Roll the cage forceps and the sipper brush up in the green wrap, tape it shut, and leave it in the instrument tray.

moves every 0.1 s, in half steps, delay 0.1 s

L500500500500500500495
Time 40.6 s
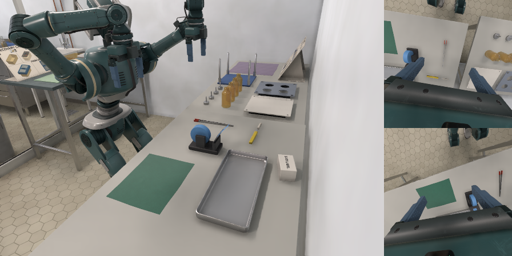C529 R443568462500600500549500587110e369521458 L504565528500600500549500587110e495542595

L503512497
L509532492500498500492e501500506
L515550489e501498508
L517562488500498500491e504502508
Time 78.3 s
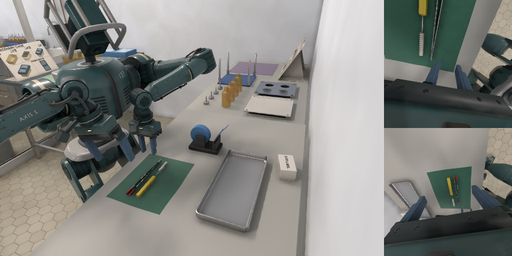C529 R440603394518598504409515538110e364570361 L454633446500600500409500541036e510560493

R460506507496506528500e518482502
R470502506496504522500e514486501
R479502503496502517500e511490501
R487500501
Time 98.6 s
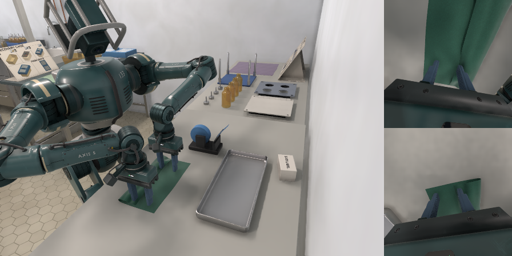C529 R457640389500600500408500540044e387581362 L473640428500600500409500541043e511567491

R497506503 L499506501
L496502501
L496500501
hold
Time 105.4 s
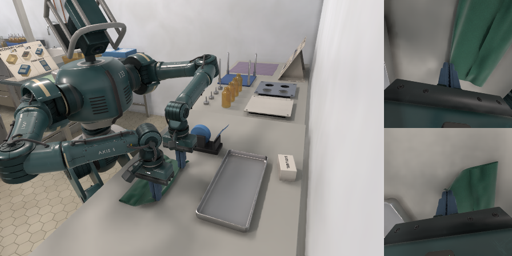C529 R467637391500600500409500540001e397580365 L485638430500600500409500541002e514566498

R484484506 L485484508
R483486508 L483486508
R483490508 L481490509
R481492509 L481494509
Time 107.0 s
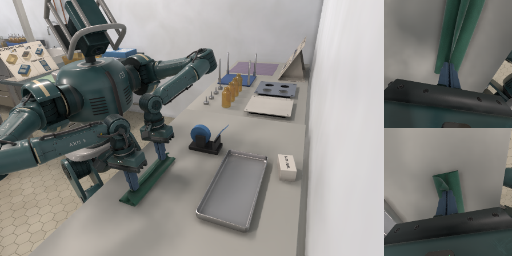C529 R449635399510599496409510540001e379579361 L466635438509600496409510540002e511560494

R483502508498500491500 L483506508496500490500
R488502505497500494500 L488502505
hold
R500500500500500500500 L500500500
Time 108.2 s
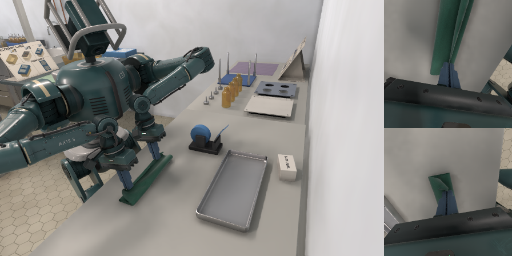C529 R444636402519598492411521540001e373580361 L461636441519598492410520540002e507558489

R487502506496500490500 L486502505496500490500
R488504505495500491500 L487504506496500493500
R490504507496500493500 L488504505496500493500
R490504507497500494500 L490504504496500493500
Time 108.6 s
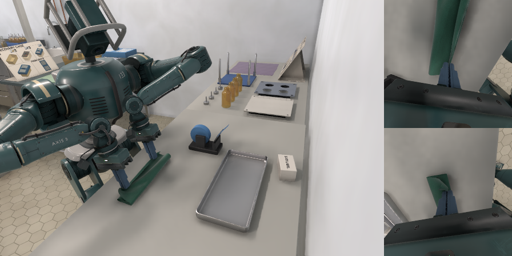C529 R441636403526596489412528539001e370581361 L458637442525596488412528539002e504556485

R493502504499500496500
L497500500
hold
hold
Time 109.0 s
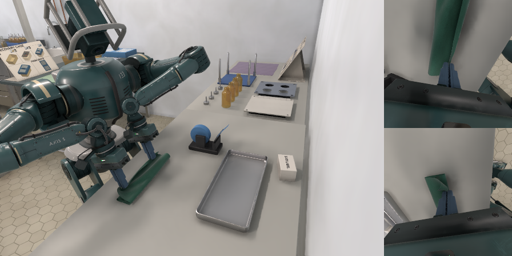C529 R440636403527596488413529539001e368581361 L458637442527596488412529539002e503556484

hold
hold
hold
R500500500500500500508 L500500500500500500507
hold
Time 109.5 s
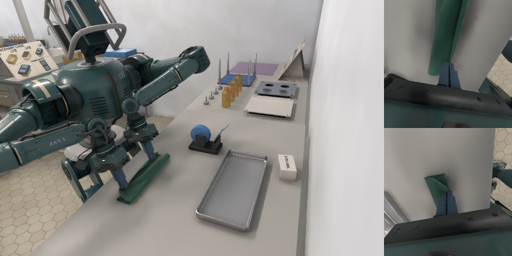C529 R440636403527596488413529539003e369581361 L458637442526596488412529539002e503556484

L499498501
hold
R500500500500500500507 L500498500500500500507
R503500497503500506500 L503500500504500504500
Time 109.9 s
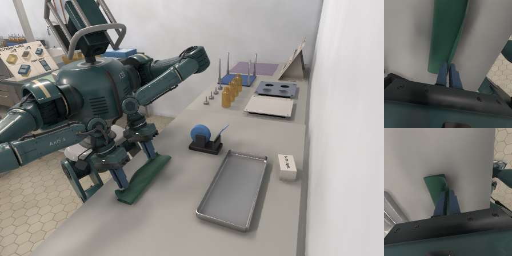C529 R440636403527596488413529539012e369581361 L457637442526596488412529539012e503556484

R506500497505500512507 L506498497505500512507
R507498496505500514500 L509498498505500514500
R506496497506500516507 L507496499506500516507
R506496497508500517500 L506498497509500519500
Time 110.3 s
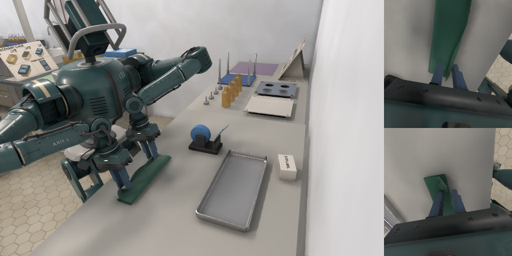C529 R441636403519598491411521540026e372580361 L459636442519598491411521539026e507558488

R509498498510500520507 L507498496510500520507
R510498496512500522500 L509500495509500522500e519514524
R509498495510500523500 L509500495509500522500
L506500497506500516500
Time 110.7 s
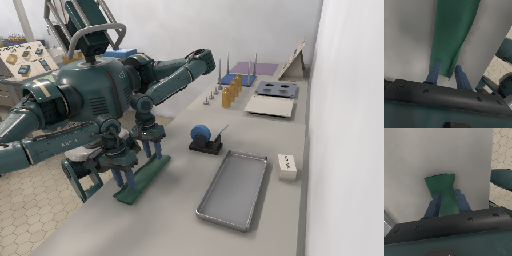C529 R443635402503600499409503541036e379579361 L460636441503600499409503540036e511561493

R501500499503500506500
hold
R500500500
hold
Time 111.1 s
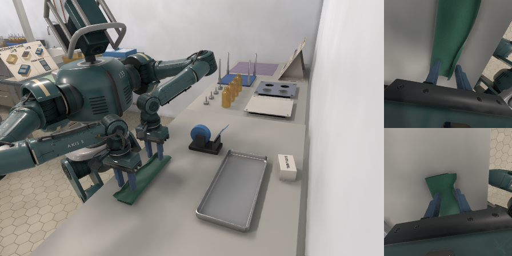C529 R443636402500600501409500541036e380579361 L460636441499600500409499540036e511562494

hold
hold
R500502500
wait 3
R491502502 L490502501
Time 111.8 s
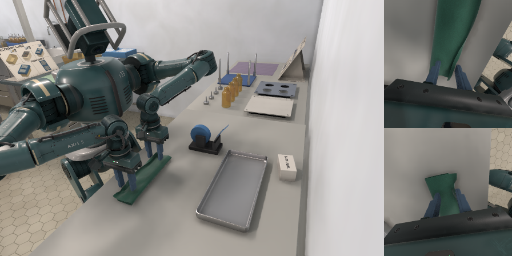C529 R443636402500600501409500541036e380580361 L460636441499600500409500540036e511562494

R480504505 L483504502
R476504506 L477506502
R477504505 L479506503
R478502506 L478504506
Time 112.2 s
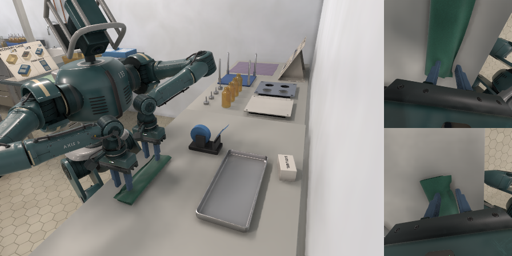C529 R439637403500600500409500541036e376580361 L456637441499600500409500540036e510562491

R478502509 L478502509
R478502509 L478502509
R480504508 L480502510
R483506508 L483506508
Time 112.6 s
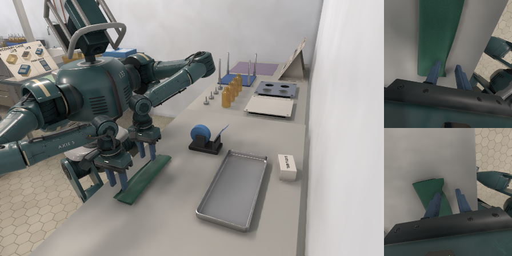C529 R434637405500600501409500541036e373580361 L452637443500600500409500540036e509562489

R487510506 L487510506
R491512505 L491512505
R494510503 L494510503
R499510501 L497510500
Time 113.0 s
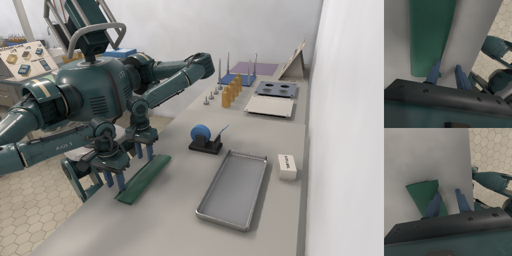C529 R432639406500600501409500541036e372581361 L450639444499600500409500540036e508563488

R499510501 L499510501
hold
hold
hold
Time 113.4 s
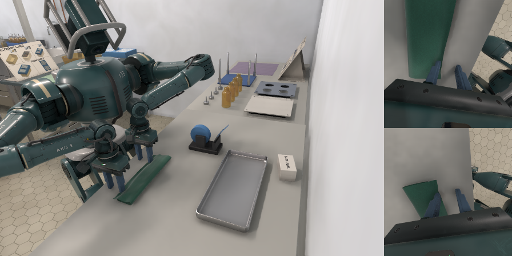C529 R432640406500600501409500541036e372582361 L450641444499600500409500540036e508564487

hold
hold
hold
R500498500
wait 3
R503486497 L501482501
R506472497 L504464502
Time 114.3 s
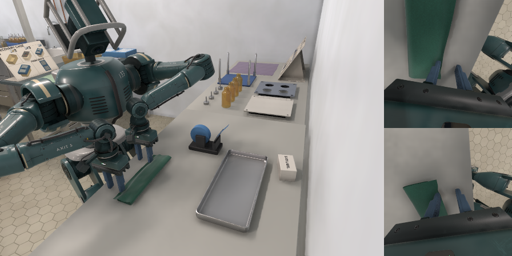C529 R432640406500600501409500541036e372582361 L450640444499600500409500540036e508563488

R507462496 L506456503
R509464498500500500506 L510456505500500500503
R514474501 L527454506503500503500
R521484505500500500507 L545454505504500507495
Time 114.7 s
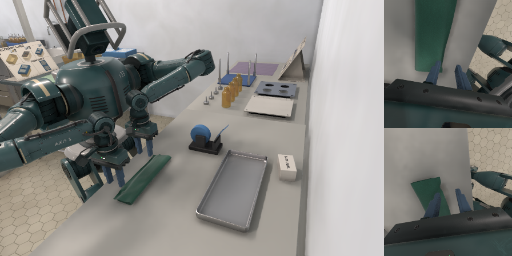C529 R434633405500600501409500541042e374579361 L451631445499600500409500540039e510559492

R525490507 L556454506504500510500
R527492506500500500506 L561454507507500510497
R527492506 L559452509507500510500
R528490507500500500506 L561454507505500512500
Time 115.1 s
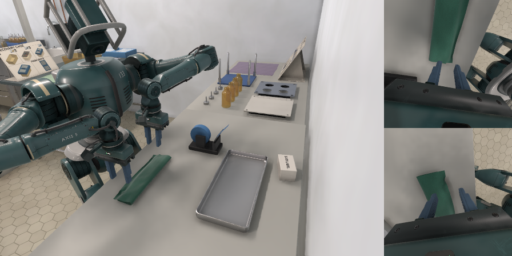C529 R439631406500600501409500541054e380578361 L463622446492600503409492540030e515558504

R526490508e529484506 L572456499505500512500
R526492508500500500504 L585462493506500513500e510502537
R521496508 L591462490506500513500
R518502511500500500503 L591460490506500513496
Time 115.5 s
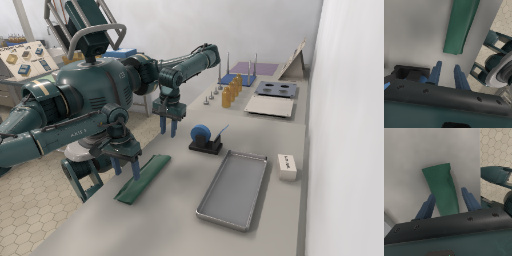C529 R444629408500600500409500541064e385575362 L479613446483598507410482540030e517559513

R515508513 L590462489506500513500
R516508515500500500503 L590462489506500513500
R516508515 L591462487508500515500
R516508515500500500503 L588466490506500513500
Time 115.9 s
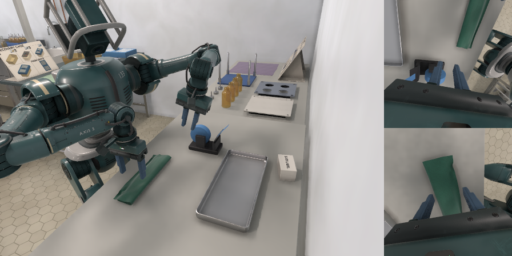C529 R448630411499600500409499541070e390576363 L497604444473596511412471539026e517560512

R516508515 L579482501505500512500
R516508515500500500503 L569500513505500509500e497498494
R515508516 L563508521505500509500e497494497
R513506515 L563508521504500507500e495490494
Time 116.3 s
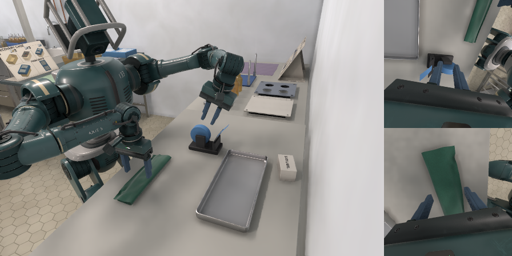C529 R451632414499600500409499541076e395577365 L515602446464592516416461537026e516560510

R508504509 L563508521504500507500e496494490
L563510521505500509500e494494481
R500500500 L561508523505500509500e494502476
L557506521504500507500e493508471
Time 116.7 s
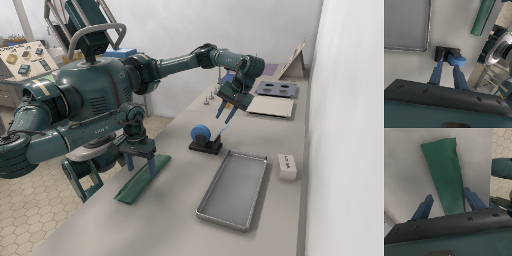C529 R453632415499600500409499541076e397577365 L526603450458589518418455536026e515559506

L536504513
hold
L500500500500502500500
L500500500
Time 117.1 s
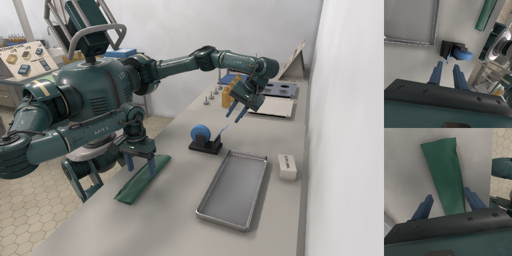C529 R452632415499600500409499541076e397577365 L533604452456588519420452535026e515560504

hold
R500502500500500500503 L500502500500500500503
R501508501 L497506500
R501514501500500500495 L494510503500500500495
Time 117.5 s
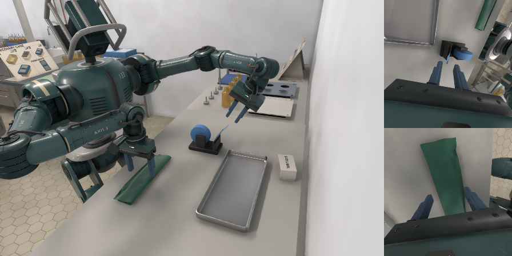C529 R453633415500600500409499541079e397578365 L533604452456588519420452536029e515560504

R501518501500500500495 L493514504
R503518500 L491516505
R501516501500500500497 L488520505
R501516501 L487520506500500500496
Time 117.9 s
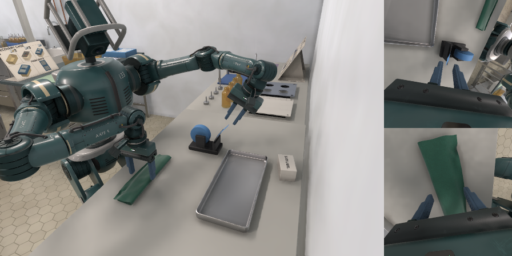C529 R453636416499600500409499541073e397580365 L531607453456588519420452536024e516561507

R500514500 L488520505
R499514499 L490518504
R497514500 L491518502
R499514501 L494514503
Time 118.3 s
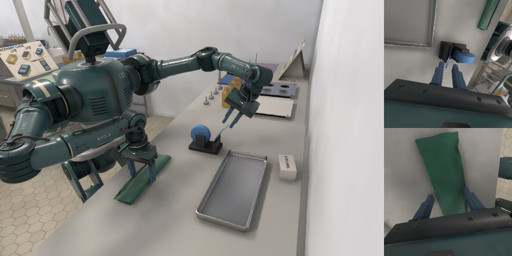C529 R453639416499600500409499541071e397581365 L528611454456588519420452536020e517562510

L497508503
hold
R500500500
hold
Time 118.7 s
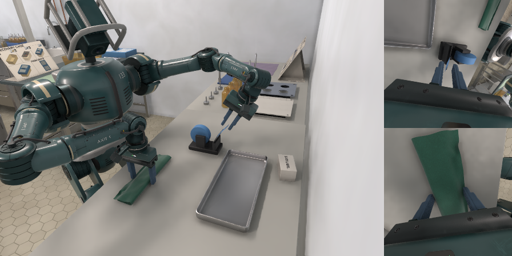C529 R453641416499600500409499541071e397582366 L528613454456588519420452536020e517563510

R500500500500500500493 L500500500500500500493
hold
R500500500500500500493 L500500500500500500495
hold
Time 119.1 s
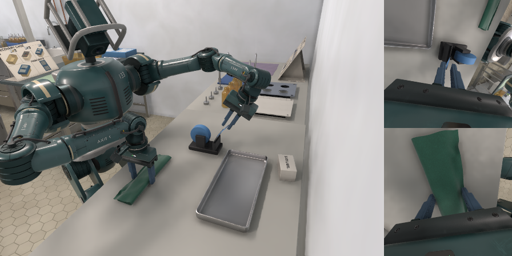C529 R453641416499600500409499541058e397582366 L528613454456588519420452536009e517563510

R500500500500500500493 L500500500500500500497
hold
R500500500500500500493 L500500500500500500497
hold
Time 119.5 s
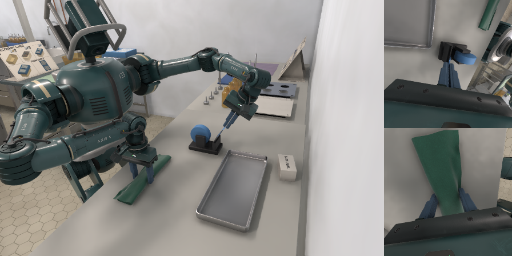C529 R453641416499600500409499541044e397582366 L528613454456588519420452536001e517563510

R500500500500500500493
L500500500500500500504
R500500500500500500493
hold
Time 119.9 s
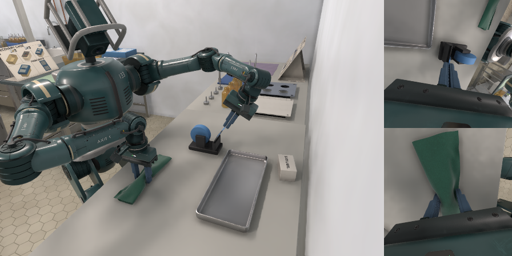C529 R453641416499600500409499541031e397582366 L528613454456588519420452536001e517563510

R500500500500500500493
hold
hold
R500502500500500500500
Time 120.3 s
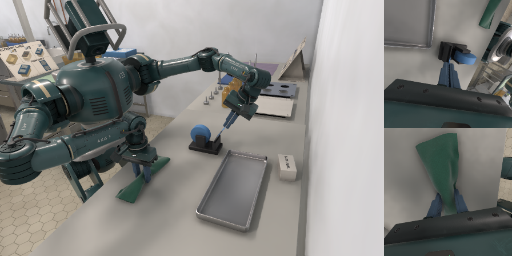C529 R453641416500600500409500541028e397582365 L528613454456588519420452536001e517563510

R500502500500500500493
R499502501500500500504
hold
hold
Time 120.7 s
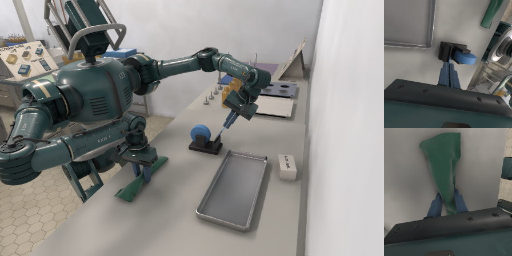C529 R453641416500600500408500540028e397582365 L528613454456588519420452536001e517563510

hold
hold
hold
hold
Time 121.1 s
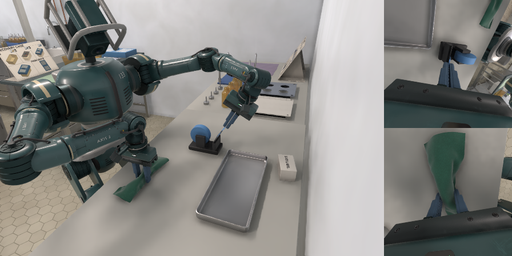C529 R453641416500600500408500540028e397582365 L528613454456588519420452536001e517563510

hold
hold
hold
hold
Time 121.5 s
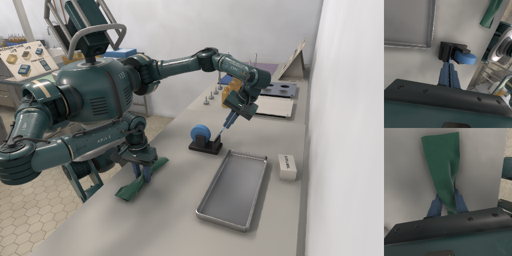C529 R453641416500600500409500540028e397582365 L528613454456588519420452536001e517563510

hold
hold
hold
hold
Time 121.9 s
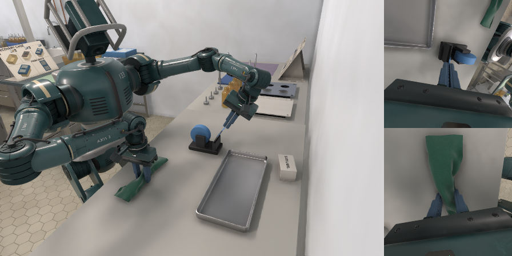C529 R453641416500600500408500540028e397582365 L528613454456588519420452536001e517563510

hold
hold
hold
hold
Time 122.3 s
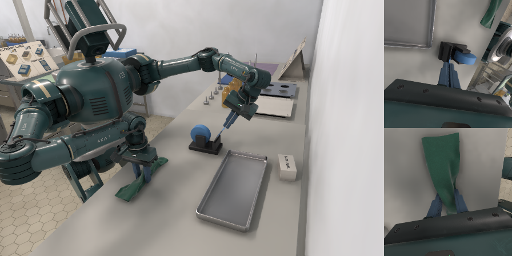C529 R453641416501600500409501540028e397582365 L528613454456588519420452536001e517563510

hold
hold
hold
hold
